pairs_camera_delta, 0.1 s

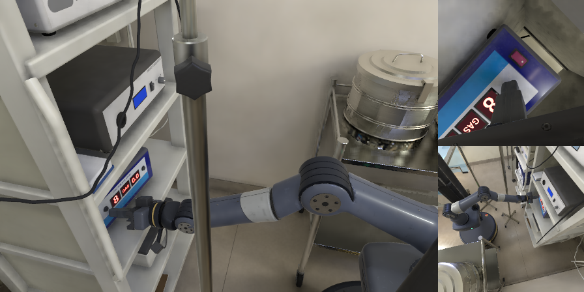R -287 182 809, -96 2 28, -27 11 -96, 0. Camera 726, -1 -78 -62

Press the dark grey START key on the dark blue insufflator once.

position x=-10 y=-2 z=+2 rotation rx=+0.0 ry=+0.0 rz=+0.0
